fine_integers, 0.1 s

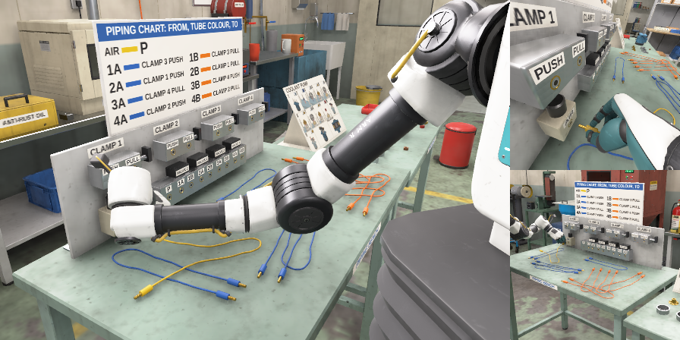R 457 -582 63, 34 -37 -87, -74 -67 0, 0, tips 16 35 124, 16 56 125, 7 44 65, -10 42 58, -21 41 53. Base. Camera 430 251 528, -27 -88 -38, -96 29 1
45734,-58170,6278,26068,-11574,6967,3,1638,3501,12399,1614,5599,12502,654,4408,6495,-1003,4233,5829,-2134,4111,5263,0,0,0

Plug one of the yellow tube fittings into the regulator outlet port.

46016,-58323,6273,26076,-11559,6966,0,1702,4128,12234,1624,5097,12319,647,4408,6484,-1011,4242,5838,-2075,4070,5252,5,0,4
